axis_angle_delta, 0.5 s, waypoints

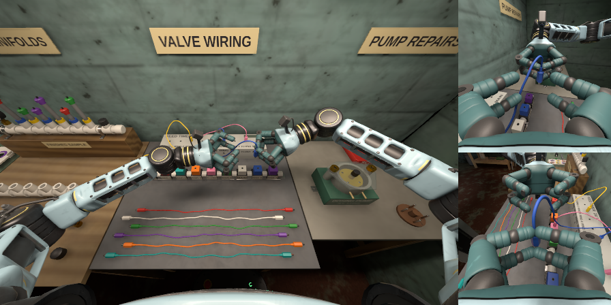R 445 -80 224, -15 89 -44, 99 17 0, 0, tips 18 -7 107, 19 8 107, -19 4 109, -19 -5 110. L 449 -29 245, 20 -98 0, -98 -20 0, 39, tips 19 27 112, 19 -28 112, -19 -27 112, -19 27 112. Base. Head 0 49. Camera 132 0 591, 66 0 -75, 0 -100 0

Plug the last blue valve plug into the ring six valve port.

right position: 0.0 0.0 0.0; thumb: 0.0 1.0 -0.8; index: 0.0 -1.6 -1.5; middle: 0.0 -1.9 -1.9; ring: 0.0 2.0 -2.0
left position: 0.3 -4.3 -3.1; rotation: -0.34 -0.90 0.27 2.7; gripper: 2.6; thumb: 0.0 -0.7 -0.3; index: 0.0 0.8 -0.3; middle: 0.0 0.8 -0.3; ring: 0.0 -0.8 -0.3
base: 0.0 0.0 0.0
